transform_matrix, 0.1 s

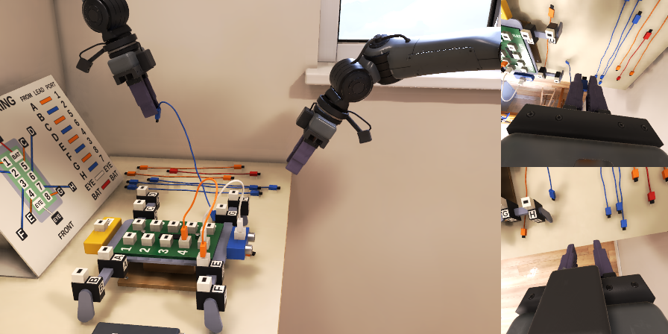R 397 50 114, -1 50 -87, 100 2 0, 32. L 384 352 225, 1 -36 -93, 100 1 0, 13. Base. Camera -565 11 504, 91 13 -38, 14 -99 0
right matrix: -0.017 1.000 -0.008 0.397 0.865 0.019 0.501 0.050 0.501 0.002 -0.865 0.114; gripper: 0.032
left matrix: -0.012 1.000 0.008 0.384 0.932 0.014 -0.361 0.352 -0.361 0.003 -0.932 0.225; gripper: 0.013
base: 0.000 0.000 0.000

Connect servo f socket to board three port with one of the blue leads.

right matrix: -0.017 1.000 -0.006 0.397 0.865 0.018 0.501 0.050 0.501 0.003 -0.866 0.114
left matrix: -0.012 1.000 0.008 0.384 0.932 0.014 -0.361 0.350 -0.361 0.003 -0.932 0.228; gripper: 0.000
